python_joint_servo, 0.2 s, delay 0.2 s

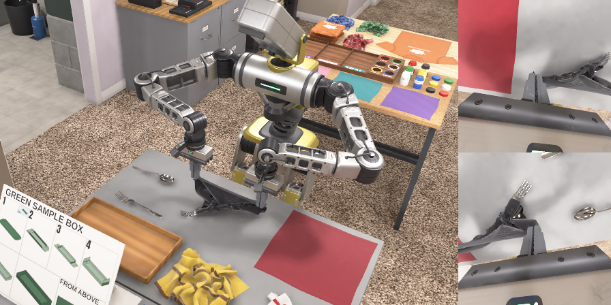R joints 80 38 -85 111 -98 90 -106, 397 -116 939, 0 2 -100, -1 -100 -2, 2. L joints 75 41 -80 112 80 -94 69, 400 136 937, 0 -2 -100, -2 -100 2, 2. Torso joints 432. Base. Camera 1433 566 1952, -71 -38 -59, -50 86 5
right.servo_j([1.389, 0.662, -1.486, 1.943, -1.713, 1.577, -1.857])
right.gripper.move(0.002)
left.servo_j([1.307, 0.712, -1.391, 1.949, 1.396, -1.634, 1.196])
left.gripper.move(0.002)
torso.move(0.432)
base.move(0.000, 0.000, 0.000)

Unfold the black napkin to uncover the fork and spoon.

right.servo_j([1.383, 0.683, -1.494, 2.008, -1.718, 1.594, -1.811])
right.gripper.move(0.000)
left.servo_j([1.319, 0.742, -1.418, 2.008, 1.402, -1.634, 1.236])
left.gripper.move(0.004)
